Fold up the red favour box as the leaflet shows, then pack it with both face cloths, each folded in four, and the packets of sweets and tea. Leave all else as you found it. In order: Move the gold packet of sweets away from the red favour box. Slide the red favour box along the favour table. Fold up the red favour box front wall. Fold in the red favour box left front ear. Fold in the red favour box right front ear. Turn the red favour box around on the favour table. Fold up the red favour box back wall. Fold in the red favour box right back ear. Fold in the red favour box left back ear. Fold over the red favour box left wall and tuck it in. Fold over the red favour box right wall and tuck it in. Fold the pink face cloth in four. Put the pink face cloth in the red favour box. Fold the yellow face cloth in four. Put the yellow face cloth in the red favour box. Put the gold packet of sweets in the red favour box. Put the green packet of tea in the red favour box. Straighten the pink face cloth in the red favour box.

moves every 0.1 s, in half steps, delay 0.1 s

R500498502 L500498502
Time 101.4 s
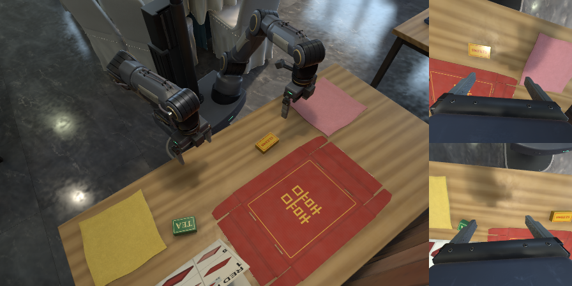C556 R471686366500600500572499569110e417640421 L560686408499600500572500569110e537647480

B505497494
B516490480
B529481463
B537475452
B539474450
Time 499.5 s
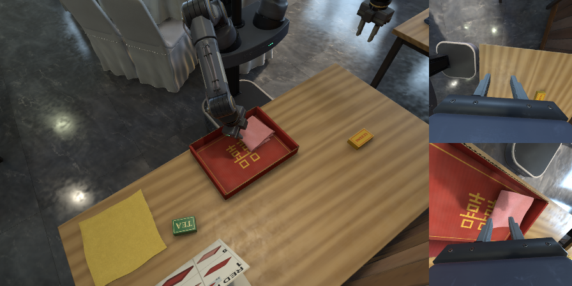C556 R513711401529593521534470589035e479618455 L640676487500600501557501418044e615597559

R504488504486466505503
R506490503488466505500
R507490505489466507504
R507490505489466507500
R507490505489466507505e519490506
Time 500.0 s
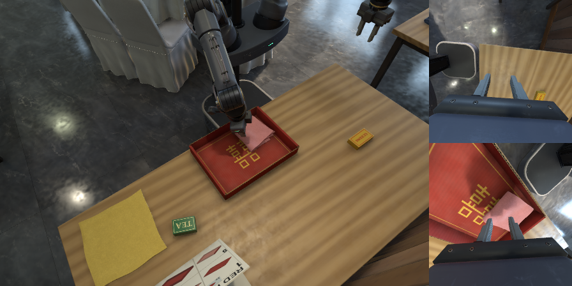C556 R514708401518597517507481598037e481615458 L640676487500600501557501418044e615597559

R507490505488466505500e519490508
R507490505488466505500e515490509
R507490505489466507500e511490507
R508490503489466507500
R509492505489466507500
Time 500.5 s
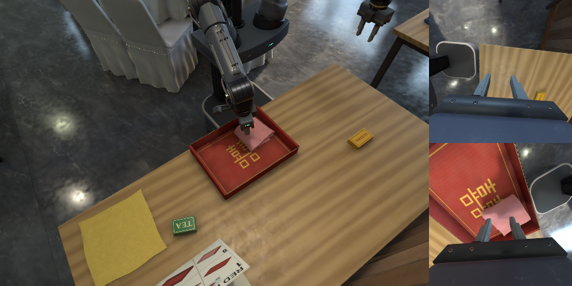C556 R516706402508599511478491597040e484612460 L640675487500600501557501418044e615598559

R508492503489466507503
R508490503488468505500
R508490503490468505504
R506492503490474505500
R506494503492480505500
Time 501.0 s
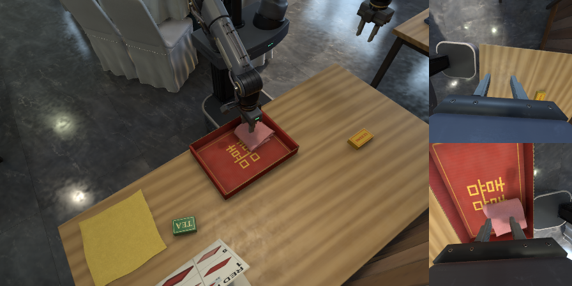C556 R518704402501600503451498587040e486609463 L640676487500600501557501418044e615598559

R502494504496488502500
hold
R498498502
hold
hold
hold
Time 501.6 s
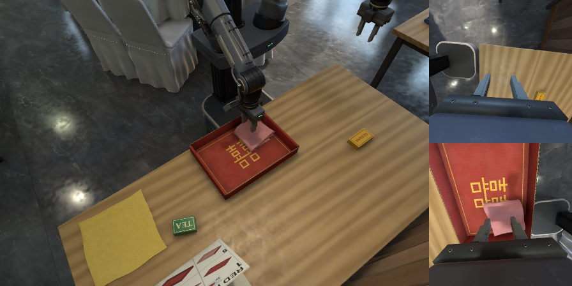C556 R519704403499600501445499583044e486607464 L640676487500600501557501418044e615598559

R517498511 L491508493
R538498521 L484518479
R557498531500502500500 L475532468500502500500
R565500534 L471538462
R570500536 L466540461500502500500
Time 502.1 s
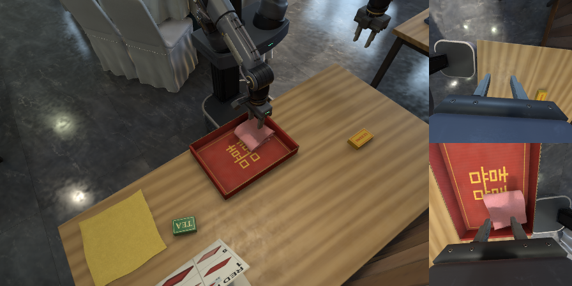C556 R527703407499600501445499584044e489607464 L637680482500600501557501418044e615599555

R573502536 L466538461500502500500
R573502536 L464536461
R571502536500502498500 L467534463498502500500
R572502538 L464536461
R570500538 L466538461500502500500
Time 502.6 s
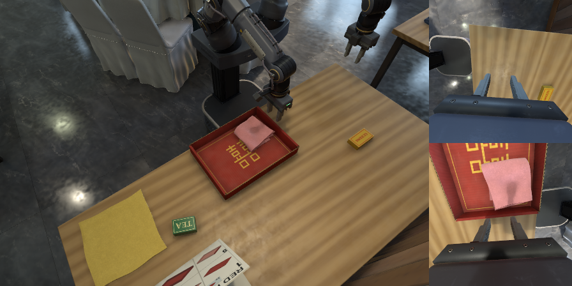C556 R546704415500600501446499584044e499607465 L628690472500600501555501417044e614604545

R572502540 L466542459500504500500
R570504542500502500500 L468542459
R568502538 L469538463
R568500536 L467536465
R557500531 L473530470500502500500
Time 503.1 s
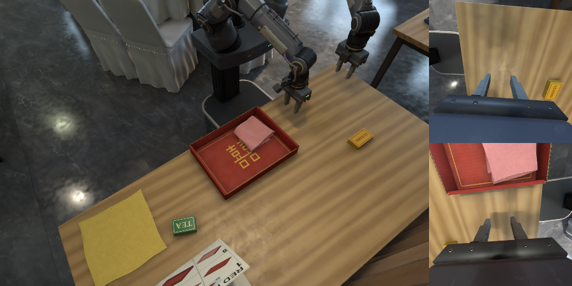C556 R564705425500600501447499585044e509608467 L620701461500600501554501416044e612611534

R542500524 L480524480
R523500514 L489512489
hold
hold
hold
hold
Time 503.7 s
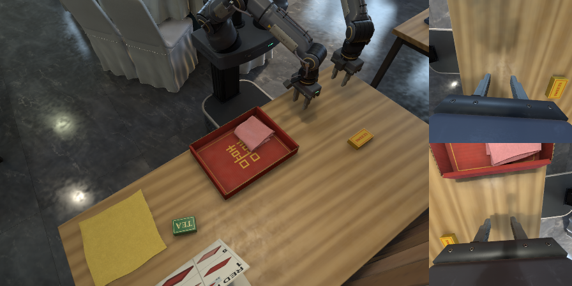C556 R572706429500600501447499585044e515610468 L617705457500600501553501415044e610615529

hold
L500500504
hold
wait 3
B500498500
B500493500
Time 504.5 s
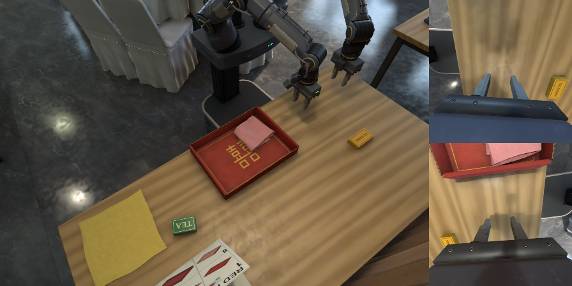C556 R572706428500600501447499585044e515610468 L617705458500600501553501415044e610615529

B500487500
B500481500
B500476500
B500471500
B500467500
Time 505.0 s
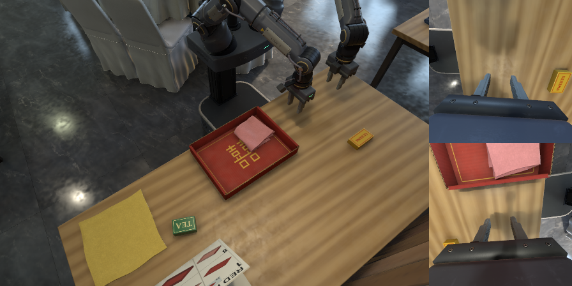C556 R565706424500600501447499585044e509610464 L610705453500600501553501415044e604615525

B500460500
B500456500
B500451500
B500448500
B500442500
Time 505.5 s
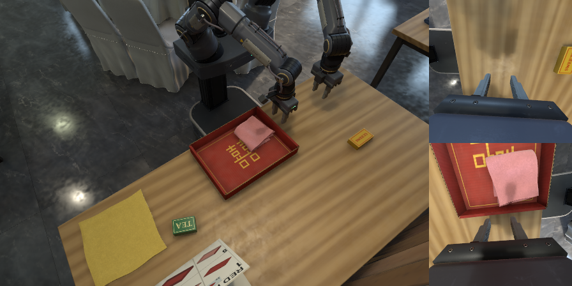C556 R547706411500600501447499585044e492610453 L592705440500600501553501415044e588615513

B500438500
B500436499
B500433499
B500429500
B500427500
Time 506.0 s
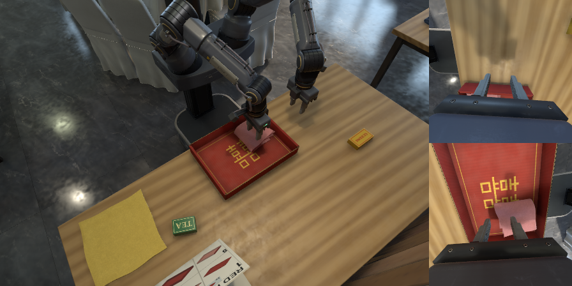C556 R520706393500600501447499585044e466610435 L565705422500600501553501415044e562615495

B500426500
B500422500
B500423500
B500421500
B500420499
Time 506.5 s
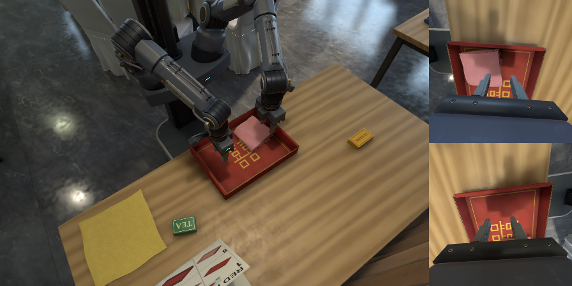C556 R488706370500600501447499585044e435610413 L533705399500600501553501415044e530615473

B500420499
B500419500
B500421500
B500422500
B500424500
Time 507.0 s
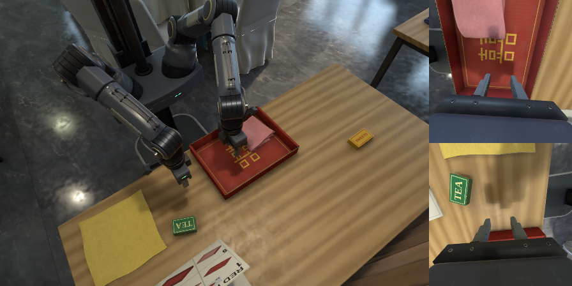C556 R455706347500600501447499585044e401610389 L499705376500600501553501415044e497615450

B500425500
B500427499
B500430499
B500433500
B500434500
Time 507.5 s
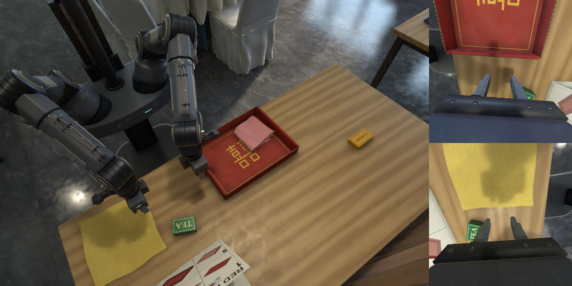C556 R424706326500600501447499585044e370610368 L469705355500600501553501415044e466615428

B500438500
B500444500
B500447500
B500452500
B500455500
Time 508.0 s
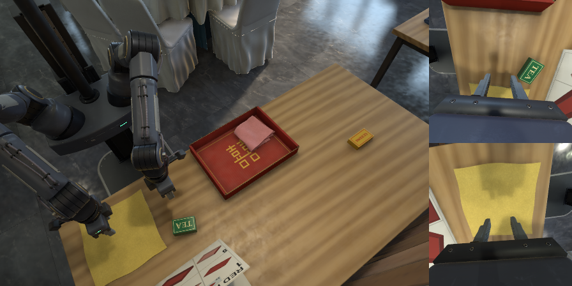C556 R399706309500600501447499585044e345610350 L444705338500600501553501415044e440615411

B500461500
B500465500
B500471500
B500476500
B500481500
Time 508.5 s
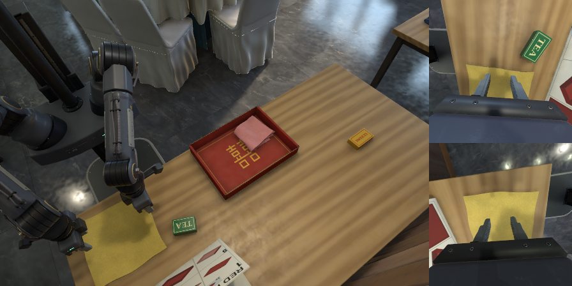C556 R384706298500600501447499585044e328610339 L429705327500600501553501415044e424615399

B500486500
B500492500
hold
hold
hold
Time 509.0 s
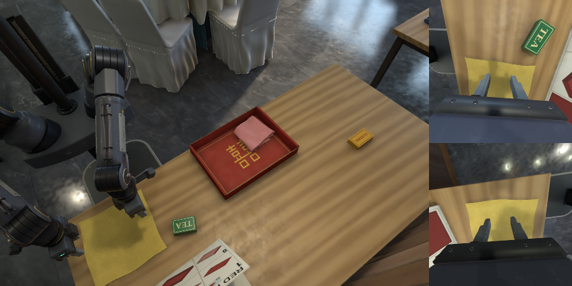C556 R380706295500600501447499585044e323610336 L425705324500600501553501415044e419615396

hold
hold
R496514502 L496518500
R494532503 L496538496500502500500
R490552501500502500500 L493562495
R488562499 L493568491498502500500
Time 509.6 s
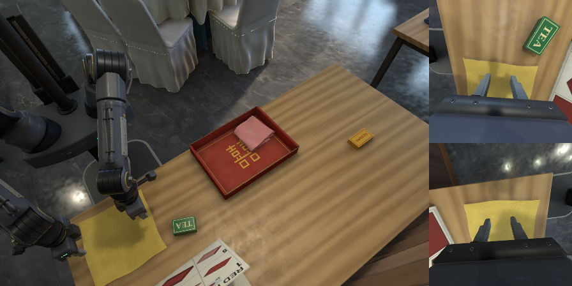C556 R380710296500600501447499585044e324611335 L425710324500600501552501415044e419617394

R488564499500502500500 L491570493498502500500
R492558501 L491558495
R496548502 L494548499500502500500
R496542502 L496540502
R500530500 L498530504
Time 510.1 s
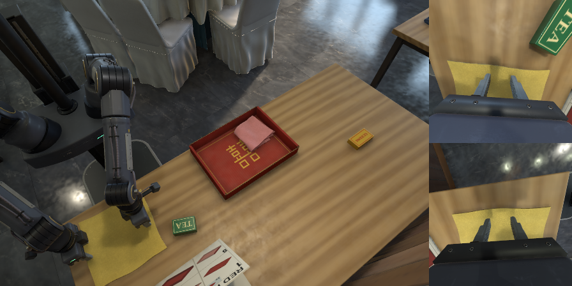C556 R378725295500600501448499586044e327617331 L423726322500600501551501414044e420626389

R500522502 L498522504
hold
R500502502
L500498502
hold
R498498502
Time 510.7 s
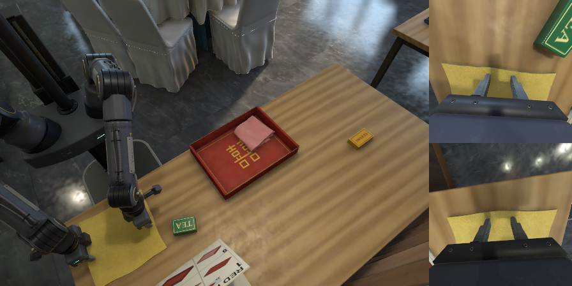C556 R378729295500600501448499586044e328620330 L423730322500600501551501414044e420628388

R496500500498502500500 L500502504498500498500
R492504499 L500504504
R494506499 L500504504
R496506500 L500506502
R500504500
R500504502
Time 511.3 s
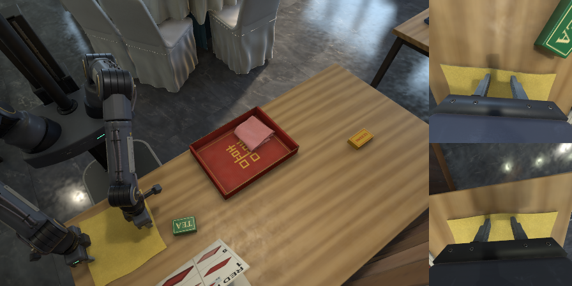C556 R377730295500600500449500586044e328620329 L423731323500600500551500414044e420628388

R500506500
R498506502
hold
L500506502
hold
hold
